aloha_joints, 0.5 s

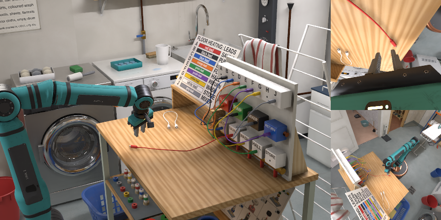R joints 10 -13 116 27 75 -118, 538 14 89, 13 42 -90, -97 -14 -21, 29. Camera -379 -1627 932, 50 78 -37, 83 -56 -4
[0.178, -0.229, 2.026, 0.472, 1.315, -2.054, 0.26]

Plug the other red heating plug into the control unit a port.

[0.112, -0.091, 1.968, 0.406, 1.602, -2.295, 0.26]
